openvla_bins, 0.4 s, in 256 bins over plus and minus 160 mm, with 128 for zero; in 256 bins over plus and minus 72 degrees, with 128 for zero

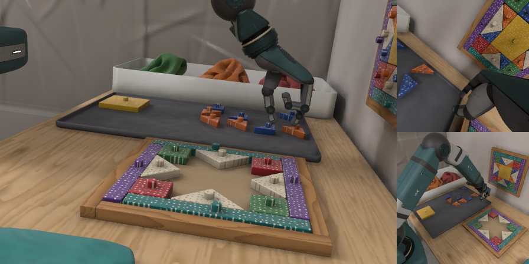R 161 -26 750, -6 93 37, 99 10 -10, 12, tips 15 28 124, 15 65 126, 7 44 74. Base. Camera 1033, 9 -96 -28

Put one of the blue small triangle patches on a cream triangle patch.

125 115 206 140 129 129 31 128 128 128 128 128 128 128 128 128 128 128 128
